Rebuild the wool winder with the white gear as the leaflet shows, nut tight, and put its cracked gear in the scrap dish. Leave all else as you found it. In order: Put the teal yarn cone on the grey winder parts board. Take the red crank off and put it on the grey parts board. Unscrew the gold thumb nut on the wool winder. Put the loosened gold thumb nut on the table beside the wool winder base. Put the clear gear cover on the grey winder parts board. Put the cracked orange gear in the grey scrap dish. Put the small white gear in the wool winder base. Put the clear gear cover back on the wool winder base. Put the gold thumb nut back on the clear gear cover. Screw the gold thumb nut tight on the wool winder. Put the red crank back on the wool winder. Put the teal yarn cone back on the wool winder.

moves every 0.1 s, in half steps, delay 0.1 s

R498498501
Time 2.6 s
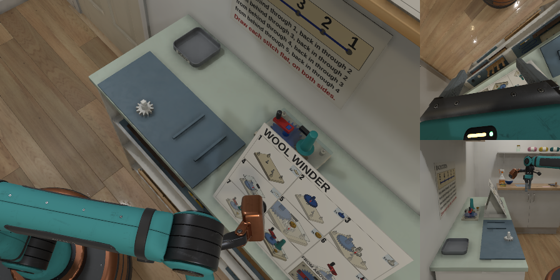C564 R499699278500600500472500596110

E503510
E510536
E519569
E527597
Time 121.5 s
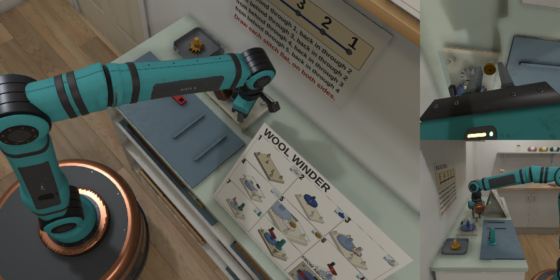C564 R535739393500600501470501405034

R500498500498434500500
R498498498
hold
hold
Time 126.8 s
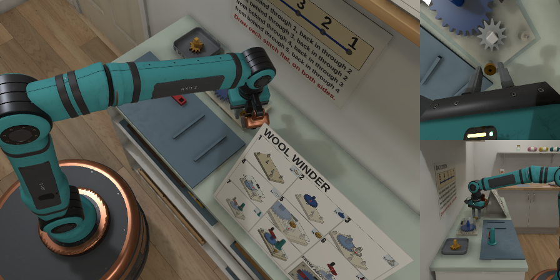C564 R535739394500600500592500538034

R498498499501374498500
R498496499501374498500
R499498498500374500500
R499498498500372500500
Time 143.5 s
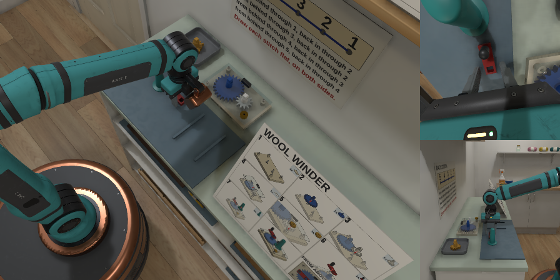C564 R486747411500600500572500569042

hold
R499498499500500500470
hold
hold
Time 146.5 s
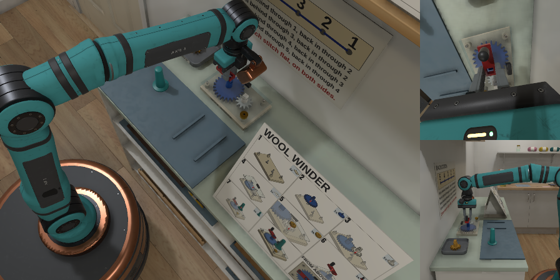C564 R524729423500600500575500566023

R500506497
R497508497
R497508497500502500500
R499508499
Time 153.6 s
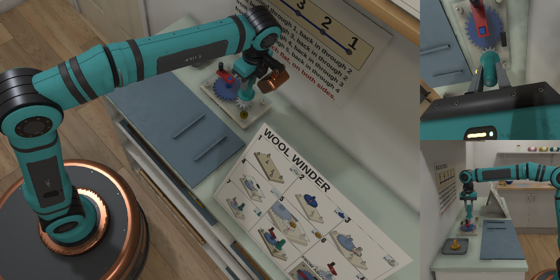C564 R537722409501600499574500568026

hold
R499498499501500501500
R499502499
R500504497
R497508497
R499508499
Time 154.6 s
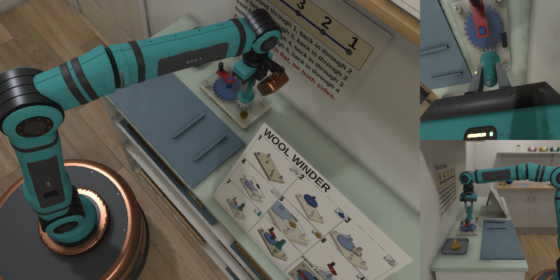C564 R537724409500600499574500568026

R499508499
R499508499
R499508499
hold
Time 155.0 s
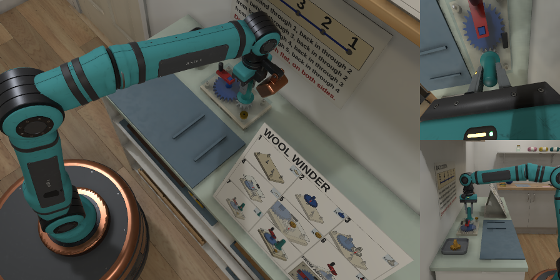C564 R537726409500600499574500568026

hold
R503500494
R508500488
R516498480
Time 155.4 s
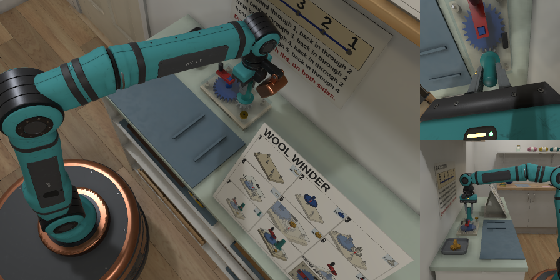C564 R537726409500600500574500568026

R524498471
R531498463
R536498457
R543498453498500496500
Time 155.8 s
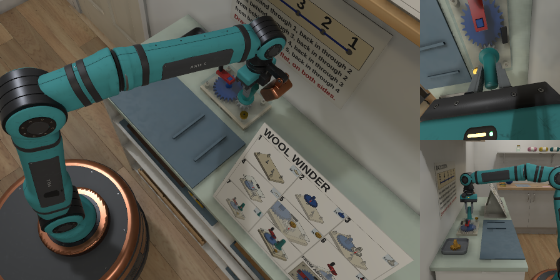C564 R541726405499600500573501568026

R542498454
R541498453
R541500453
R541500453
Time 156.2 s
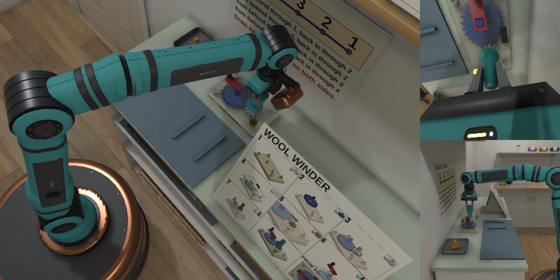C564 R548726398499600501574500568026

R542500454
R542500454
R542500454
R541500453
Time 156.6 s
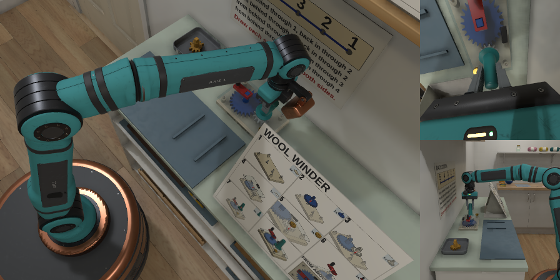C564 R554726391499600501574500568026

R541500453
R541500453
R541500453
R541500453
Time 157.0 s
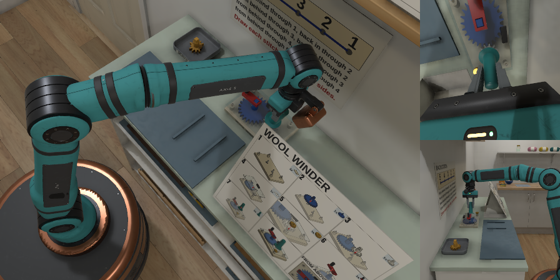C564 R560726385499600501573500568026

R541500453
R542500454
R542500454
R541500453
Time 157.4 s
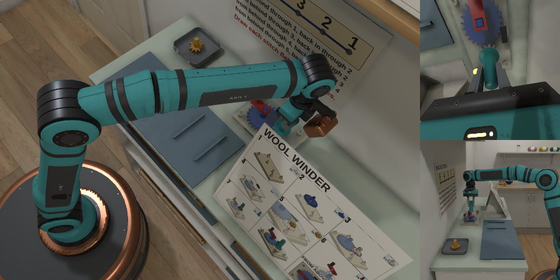C564 R568726378499600501574500568026

R539500455
R541500453
R541500453
R541500456
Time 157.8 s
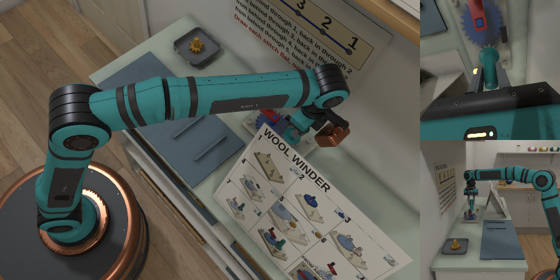C564 R574726371499600501574500568026

R537500458
R530502465
R522502474
R513502482
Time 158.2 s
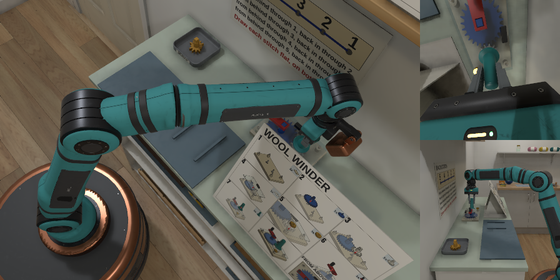C564 R580726365499600501574500568026

hold
R501502496
R496502502
R493502505
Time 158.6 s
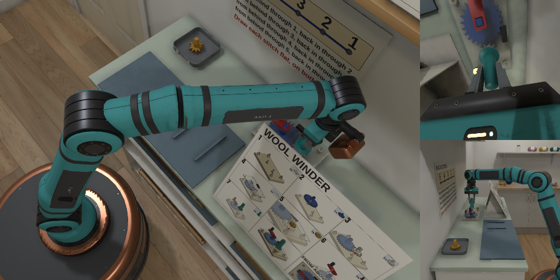C564 R580726365499600501574500568026

R492502506
R493502505
hold
hold
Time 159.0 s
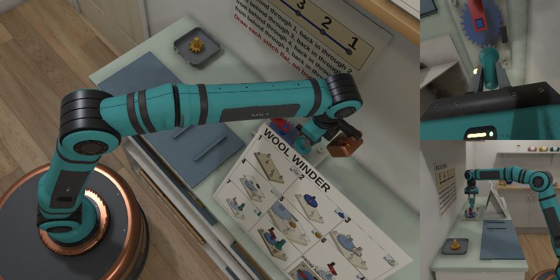C564 R580726365501600499574500568026

hold
hold
hold
hold
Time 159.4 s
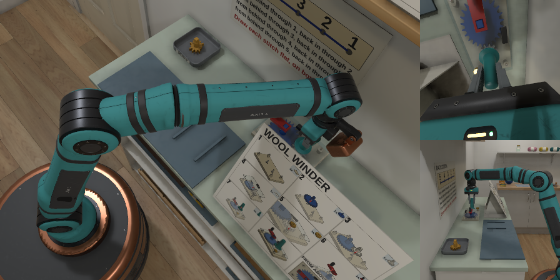C564 R580726365501600499574500568026

hold
R494502503499500499500
R493500505494500495500
R493500505490500491500
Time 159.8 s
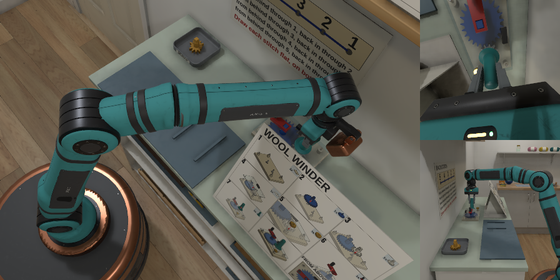C564 R579726365502600499574500568026

R493498507487500488500
R492498506487500488500
R492498506485500486500
R492496506485500486500
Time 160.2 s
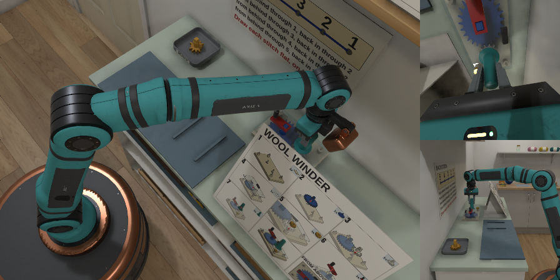C564 R578726366510599490574500567026

R495496506485500487500
R493498505487500488500
R496502502
R496506502
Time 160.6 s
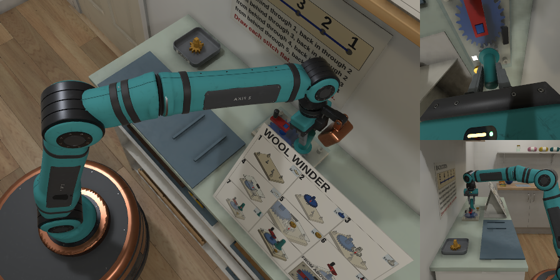C564 R578726367517597482574500568026

R500506500
hold
R500506500500500500500
hold
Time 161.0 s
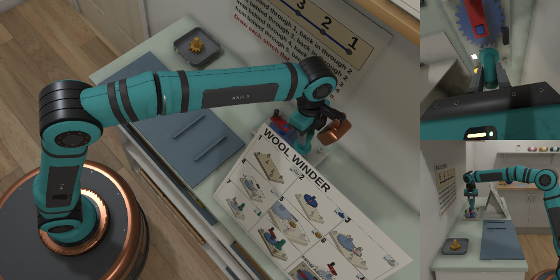C564 R578727367517597481574500568026

hold
R500504500500500500522
R500502500
hold
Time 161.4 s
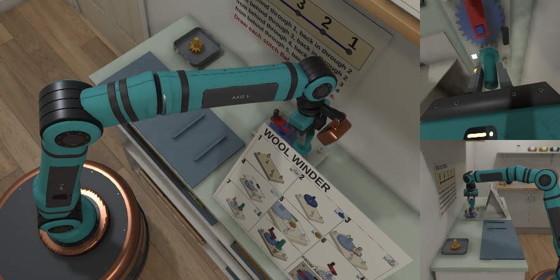C564 R578727367517597481574500568048

hold
hold
hold
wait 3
R497474500
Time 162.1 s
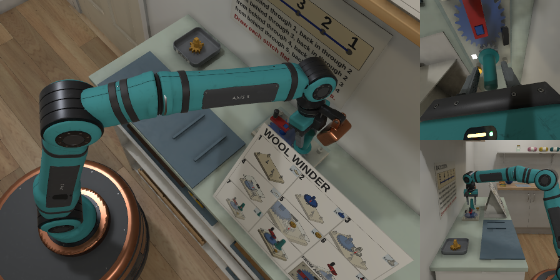C564 R578727367517597481574500568048

R497450500500500500540
R497426500500500500540
R497416497503500503540
R497400494513500512520
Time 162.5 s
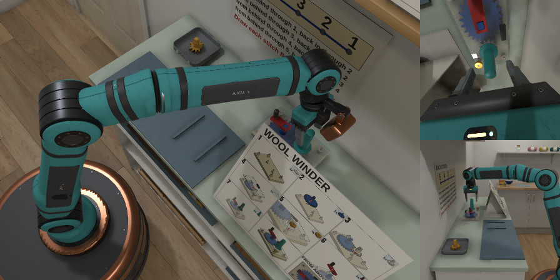C564 R578718367517597481574500568080

R495390490525502523500
R495396487530502527500
R495414490527500524500
R495448493516500515500
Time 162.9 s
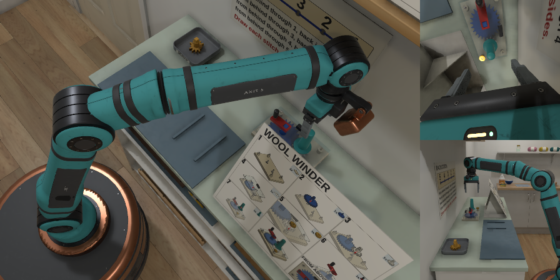C564 R577698366503600497574500567090

R497474497507500507500
hold
hold
R496498502
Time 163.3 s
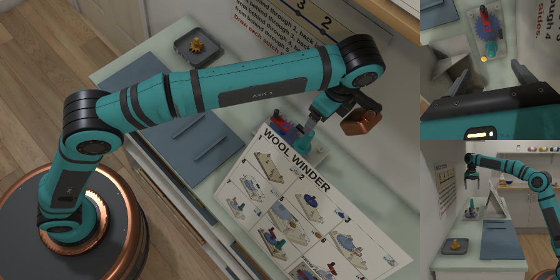C564 R577696365500600500574500567090

hold
hold
hold
hold
hold
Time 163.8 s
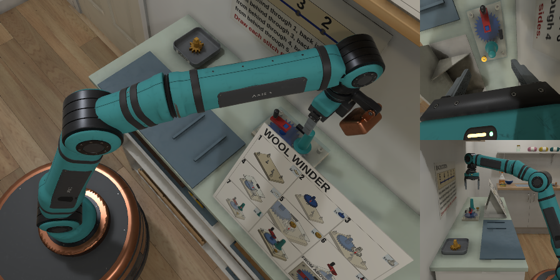C564 R577696365500600500574500567090

hold
hold
hold
hold
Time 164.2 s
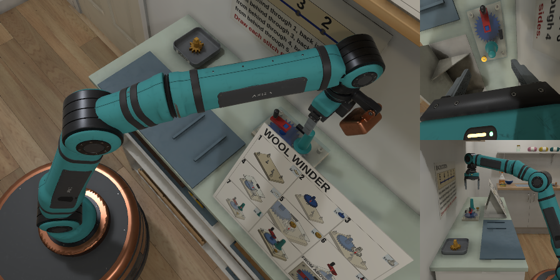C564 R577696365500600500574500567090

done
